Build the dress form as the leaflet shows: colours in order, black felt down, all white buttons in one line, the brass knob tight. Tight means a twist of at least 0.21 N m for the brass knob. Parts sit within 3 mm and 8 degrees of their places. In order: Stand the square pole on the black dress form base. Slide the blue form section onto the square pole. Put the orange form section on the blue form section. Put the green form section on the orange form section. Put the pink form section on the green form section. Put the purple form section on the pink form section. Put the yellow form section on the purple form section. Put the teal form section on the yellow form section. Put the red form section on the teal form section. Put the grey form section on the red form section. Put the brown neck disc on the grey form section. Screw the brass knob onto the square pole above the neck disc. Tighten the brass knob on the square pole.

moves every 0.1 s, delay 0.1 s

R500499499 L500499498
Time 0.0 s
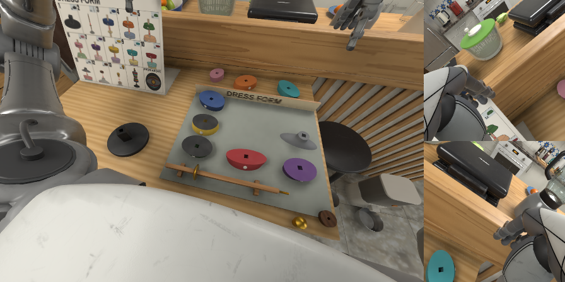C559 R587544362500600500531500595104t509490633i525612635m507613635r489613631e626552291 L452532385500600500470500405104t509510633i525388635m507387635r489387631e388546338

R500498499 L500497499
R500494498e500496500 L500494499e502496501
R501489498e500491500 L501489498e501491501
R501484498e500486500 L501484498e501486501
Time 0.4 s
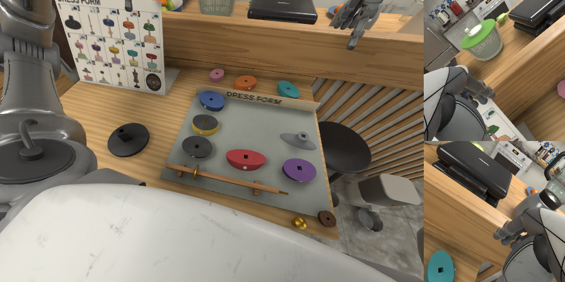C559 R587543362500600500531500595104t509490633i525612635m507613635r489613631e626552291 L452532385500600500470500405104t509510633i525388635m507387635r489387631e388546338

R500480498e499482501 L501480498e502483502
R500476499e499479501 L500475498e503478503
R500475499e499478501 L500474499e503478502
R501476498e499478501 L501476499e502478501
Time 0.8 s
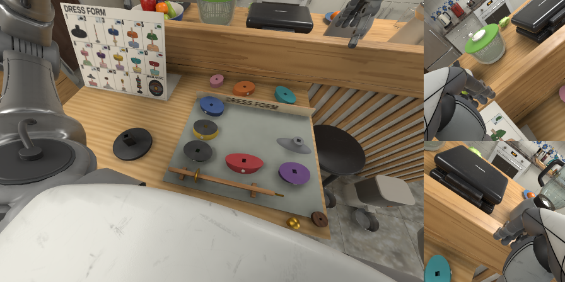C559 R587542362500600500531500595104t509490633i525612635m507613635r489613631e625551291 L452530385500600500470500405104t509510633i525388635m507387635r489387631e388545339

R501477498e499479500 L501477498e501478501
R501478499e500479500 L500477498e501479501
R500480499e500481500 L500479498e501481501
R500481498e499482500 L501481499e502483501
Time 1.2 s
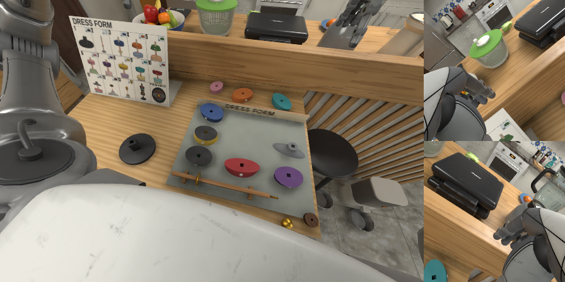C559 R587542362500600500531500595104t509490633i525612635m507613635r489613631e626551291 L452530385500600500470500405104t509510633i525388635m507387635r489387631e388545338

R500479498e499481500 L501479499e502481501
R501478499e500479500 L501477498e501479501
R501479499e500480500 L500478498e501480501
R500479498e499481501 L500479498e502481501
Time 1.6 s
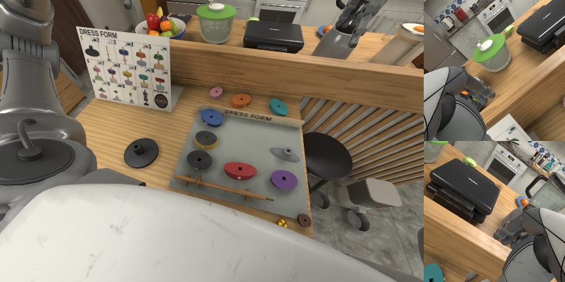C559 R587542362500600500531500595104t509490633i525612635m507613635r489613631e626551291 L452530385500600500470500405104t509510633i525388635m507387635r489387631e388545338

R500479498e499481501 L500479499e502481501
R500480498e499482500 L501480498e502482501
R501479499e500481500 L501479498e501481502
R501480499e500482500 L501480498e502482501
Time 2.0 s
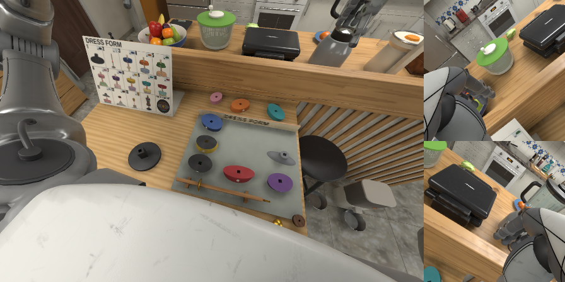C559 R587542362500600500531500595104t509490633i525612635m507613635r489613631e625551291 L452530385500600500470500405104t509510633i525388635m507387635r489387631e388545338

R501484498e500485500 L500483498e502485501
R500484498e499486500 L500484499e502486501
R500481498e499482501 L500481499e501483501
R500481498e499482500 L501480498e502482501
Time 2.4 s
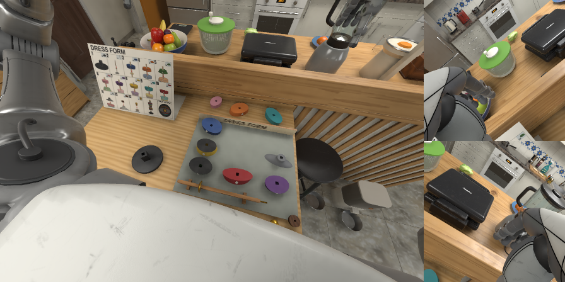C559 R587542362500600500531500595104t509490633i525612635m507613635r489613631e625551291 L452530385500600500470500405104t509510633i525388635m507387635r489387631e388545338

R501479498e499481501 L501478498e502481502
R501480499e499481501 L501480498e502482501
R500481499e500482500 L500481498e501483501
R500483498e500484500 L500483498e501484501
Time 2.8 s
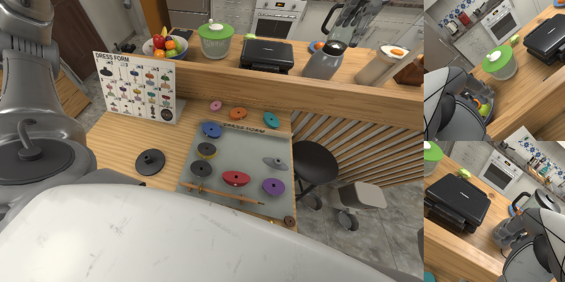C559 R587542362500600500531500595104t509490633i525612635m507613635r489613631e625551291 L452530385500600500470500405104t509510633i525388635m507387635r489387631e388545338

R500486498e500486499 L500486498e500486501
R501491498e500491499 L501491498e500491500
hold
hold
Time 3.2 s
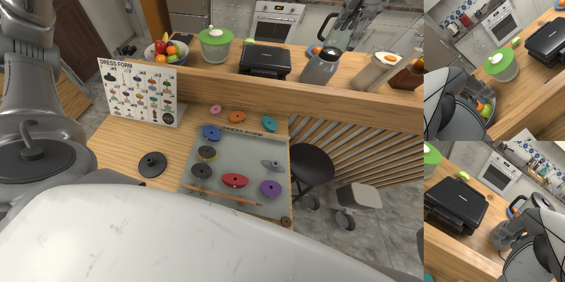C559 R587544361500600500531500595104t509490633i525612635m507613635r489613631e626553291 L452533385500600500470500405104t509510633i525388635m507387635r489387631e388547338

hold
hold
hold
B498501501
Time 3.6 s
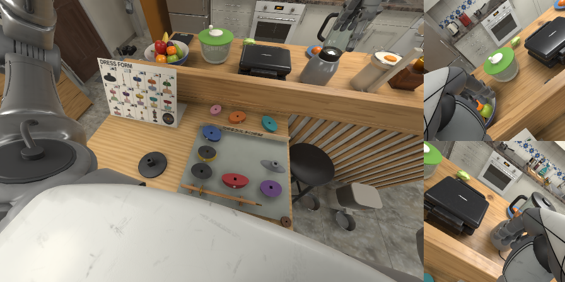C559 R587544361500600500531500595104t509490633i525612635m507613635r489613631e626553290 L452533385500600500470500405104t509510633i525388635m507387635r489387631e388547338

R500499498 B491507504
B479516509
B467524515
B460529519
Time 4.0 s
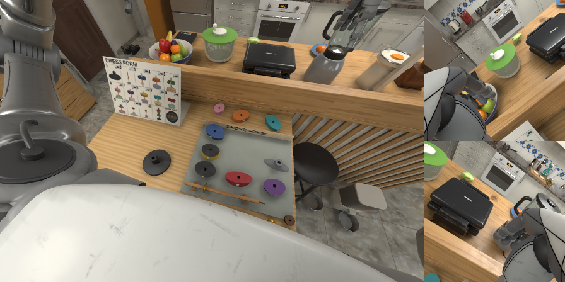C559 R586545361499600500531501595104t509490633i525612635m507613635r489613631e623553289 L451533384499600499470499405104t509510633i525388635m507387635r489387631e385546336

B457531520
B459529518
B467523515
B479516510
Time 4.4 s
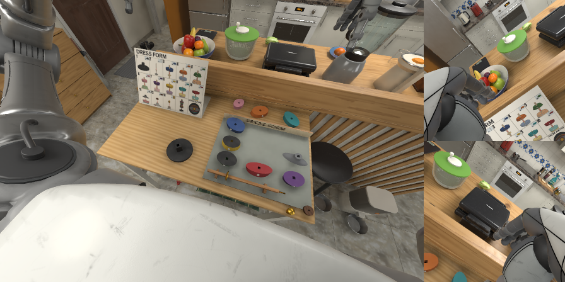C559 R587543362501600500531500595104t509490633i525612635m507613635r489613631e628553292 L452533385501600500470500405104t509510633i525388635m507387635r489387631e390547339

B491507504
hold
hold
hold
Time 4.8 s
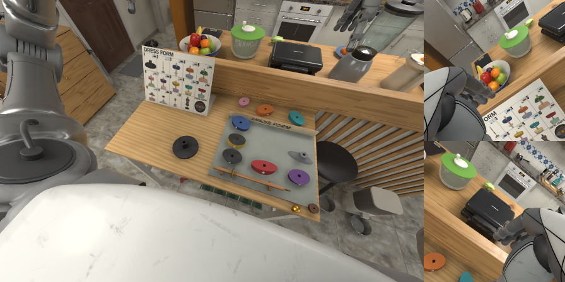C559 R587545362500600500531500595104t509490633i525612635m507613635r489613631e625553290 L452533385500600499470499405104t509510633i525388635m507387635r489387631e388546338

hold
hold
L499499498
hold
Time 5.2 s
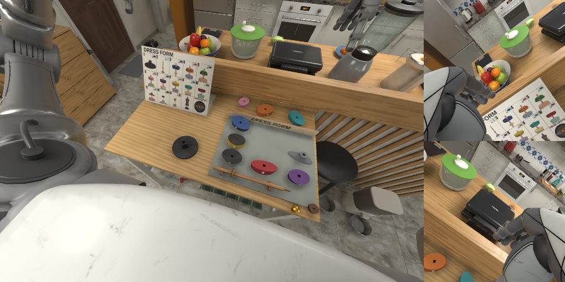C559 R587544361500600500531500595104t509490633i525612635m507613635r489613631e626553291 L452533385500600500470500405104t509510633i525388635m507387635r489387631e388547338

hold
hold
hold
Rr500498500
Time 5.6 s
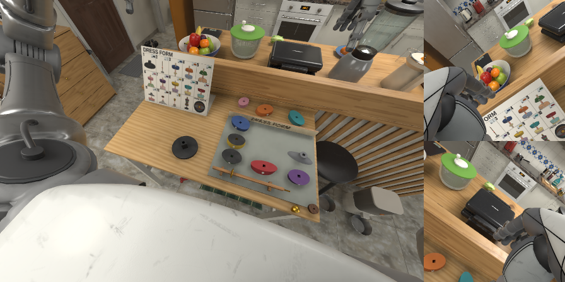C559 R586544361500600500531500595104t509490633i525612635m507613635r489613631e625553290 L452533385500600500470500405104t509510633i525388635m507387635r489387631e387547338

Rr499474500
Ri501500500r499442481
Rr500437454
Rr501462446
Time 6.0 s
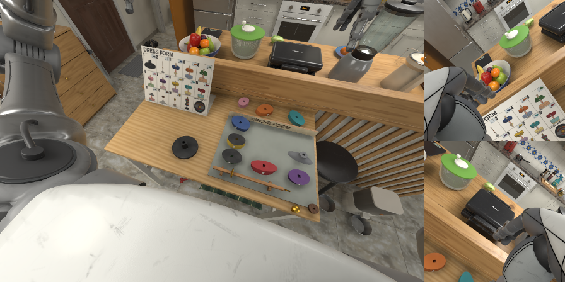C559 R587544362500600500531500595104t509490633i526612635m507613635r488555611e626553290 L452533385500600500470500405104t509510633i525388635m507387635r489387631e388547338

Rr502487464
hold
Rr501500493
R500500498500499500500t501504501i500498501m500498500
